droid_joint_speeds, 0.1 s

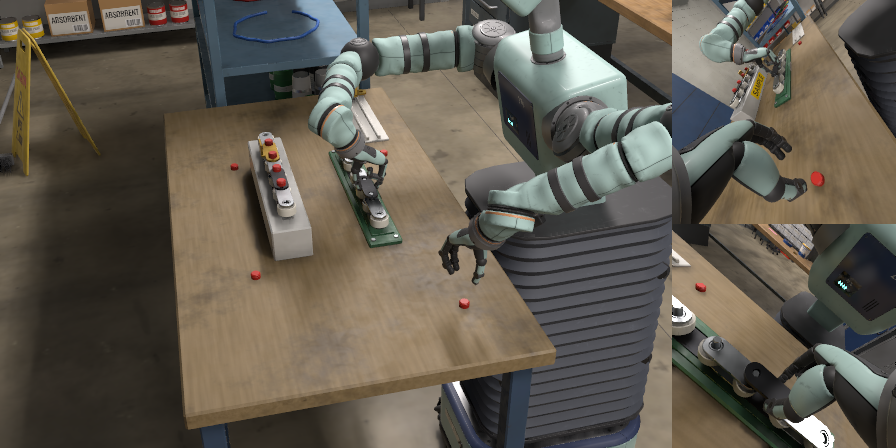R joints 97 31 -76 83 -108 130 30, 431 -40 64, 8 -14 -99, -100 -1 -8, 15, tips 13 19 104, 13 57 105, 5 38 54. L joints 49 125 -59 133 152 -37 -54, 344 332 73, 0 -1 -100, -51 86 0, 37, tips 13 -15 104, 20 -64 105, 5 -63 105. Torso joints 190. Base. Camera 771 1465 936, -15 -83 -53, -98 20 -4

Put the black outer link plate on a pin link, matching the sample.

[0.00, -0.08, -0.11, -0.24, 0.08, 0.12, -0.26, 1.00, 0.000, 0.000, 0.000, 0.000, 0.000, 0.000, 0.000, 0.000, 0.000, 0.00, 0.00, 0.00, 0.00, 0.00, 0.00, 0.00, 0.54, 0.000, 0.000, 0.000, 0.000, 0.000, 0.000, 0.000, 0.000, 0.000, 0.000, 0.000, 0.000, 0.00]
